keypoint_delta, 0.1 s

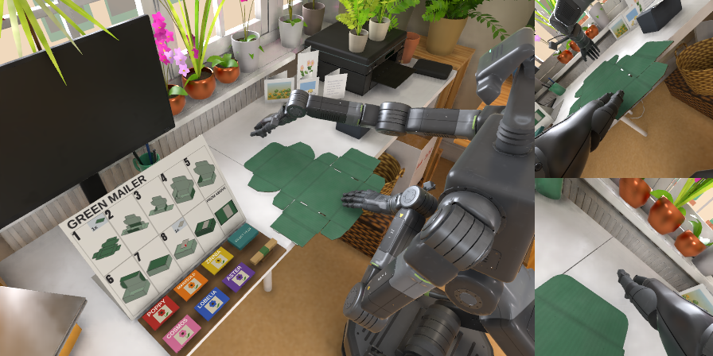R -2 839 1075, 0 100 0, -77 0 63, 0, tips 64 96 79, 23 80 105, 5 84 111, -13 78 106, -32 69 91. L 315 894 744, -6 100 8, 65 10 -75, 30, tips 55 -104 74, 26 -143 97, 4 -154 101, -18 -145 98, -40 -123 85. Base. Camera 1609, -1 69 72, 100 2 0

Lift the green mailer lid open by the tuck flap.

R500500500t501500499i500500500m500500501r500500500l500500500 L500503501498499501504500495t501500499i500501500m500505505r500500500l500500500 B500500500
